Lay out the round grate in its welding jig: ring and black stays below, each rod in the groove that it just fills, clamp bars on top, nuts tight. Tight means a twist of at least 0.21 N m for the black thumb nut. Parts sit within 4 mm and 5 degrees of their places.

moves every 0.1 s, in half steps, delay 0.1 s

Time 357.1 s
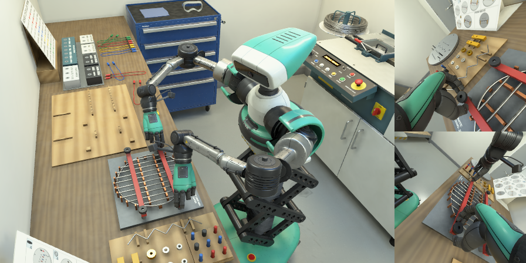C539 R461728509498600500549501413029t515525624i524570625m507569626r490540566l478539559e487674598 L487728432500600501473499596029t515475624i524430626m506431625r490460566l478461560e543655408

R502498499t500501500i500501500m500499500 L500496500498476500500t500498500i500506500
R502500500500496498500t500504499i499497499m500498499 L502498500500496498500t501495499i499501499m500504498
R502498500t501510498i499493499m499493499r500500497l501501498 Lt501488497i499503498m499507497r500500497l501500498
Rt502516496i499491498m499491497l501501497
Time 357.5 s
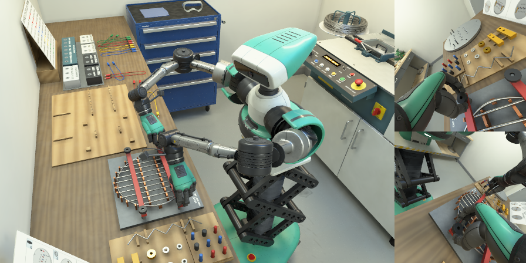C539 R461728508500600500566500425025t515527624i524568625m507566625r490540566l478539559e485675595 L487727432500600500455500589024t515474625i524436626m507434626r490460566l478461560e541654410

R502500500500508500500t501513497i499494499m499493498r500500497 L502498500500508500500t501488497r500500497l501499497
R502500500500546500500i499493499r500500497l501501498 L502498500500544500500i499505499r500500497l501499497e521484488
R501500502500586500500t502513497m500494498r500500497l501501498 L502498500500584500500r500500497
R501498502500602500500t502514496i499493498l500500498 L504498501500602500500t500488497m500506498r500500497l500500498
